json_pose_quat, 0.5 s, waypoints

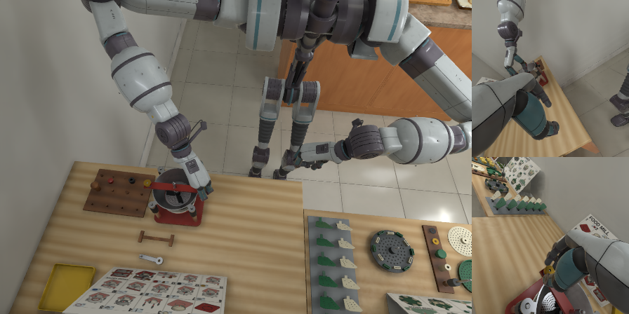R 523 -346 191, -1 1 -100, 84 54 0, 19, tips 22 38 153, 34 78 155, 8 77 154. L 414 23 226, -2 -2 -100, 2 100 -2, 23, tips 21 -28 153, 22 -88 154, 9 -54 93. Base. Camera 916 -216 1113, -50 -2 -87, -9 100 3
{"right": {"position": [0.523, -0.346, 0.191], "rotation": [0.007, -0.480, -0.877, -0.004], "gripper": 0.019, "thumb": [0.022, 0.038, 0.153], "index": [0.034, 0.078, 0.155], "middle": [0.008, 0.077, 0.154]}, "left": {"position": [0.414, 0.023, 0.226], "rotation": [0.012, -0.010, -1.000, 0.009], "gripper": 0.023, "thumb": [0.021, -0.028, 0.153], "index": [0.022, -0.088, 0.154], "middle": [0.009, -0.054, 0.093]}, "base": [0.000, 0.000, 0.000]}

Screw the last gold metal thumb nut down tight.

{"right": {"position": [0.524, -0.347, 0.191], "rotation": [0.005, -0.369, -0.930, -0.003], "gripper": 0.029, "thumb": [0.022, 0.034, 0.153], "index": [0.034, 0.083, 0.154], "middle": [0.008, 0.083, 0.154]}, "left": {"position": [0.414, 0.023, 0.225], "index": [0.022, -0.089, 0.154]}}
